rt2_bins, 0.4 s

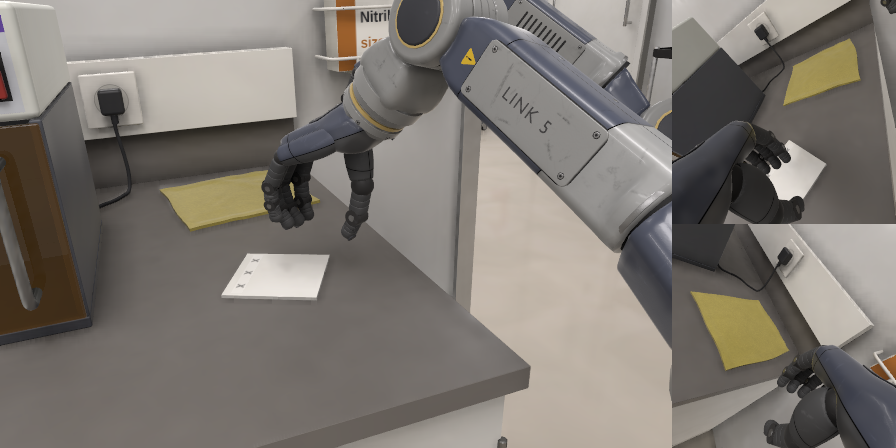R 628 -74 106, 14 -4 -99, 99 -4 14, 41, tips 15 19 124, 21 75 125, 4 75 125, -12 76 122, -27 78 109. L 573 204 70, 12 -7 -99, -98 15 -13, 41, tips 15 -19 124, 21 -75 126, 4 -75 125, -12 -76 122, -27 -78 109. Camera 333 671 277, 41 -83 -38, -91 -42 -4

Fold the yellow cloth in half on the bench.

0 150 154 118 125 113 125 186 129 136 126 128 120 127 128 126 127 128 128 128 128 127 128 189 109 129 122 114 111 183 129 120 126 128 135 127 128 130 127 128 128 128 128 129 128
